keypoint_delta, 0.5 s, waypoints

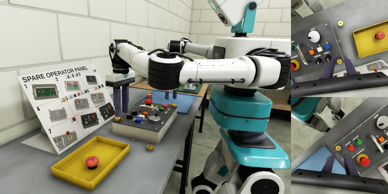R 146 299 986, -1 100 0, -93 -1 -36, 36. L -90 300 752, 1 100 0, -54 1 -84, 36. Base. Camera 407, 1 30 96, 100 -3 0

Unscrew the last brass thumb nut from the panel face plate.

R516507481504500486497501513 L482507516487500510509500491 B500500500
